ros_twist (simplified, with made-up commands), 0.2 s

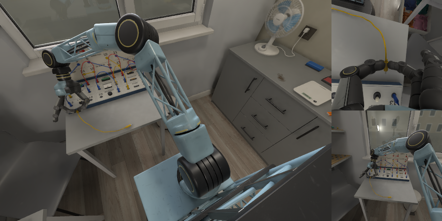R 635 401 79, -49 14 -86, -3 98 18, 4, tips 0 -16 158, 30 98 175, 0 11 160, -30 103 173. Base. Camera 6 169 693, 53 -27 -80, -46 -89 0

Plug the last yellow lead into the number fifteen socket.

twist: {linear: {x: 0.121, y: -0.059, z: -0.106}, angular: {x: 0.10, y: 0.41, z: -0.21}}
gripper: {position: 0.000}
thumb: {thumb_x: 0.000, thumb_y: 0.000, thumb_z: 0.000}
index: {index_x: 0.000, index_y: 0.000, index_z: 0.000}
middle: {middle_x: 0.000, middle_y: 0.000, middle_z: 0.000}
ring: {ring_x: 0.000, ring_y: -0.003, ring_z: 0.006}
cmd_vel: {linear: {x: 0.000, y: 0.000}, angular: {z: 0.00}}
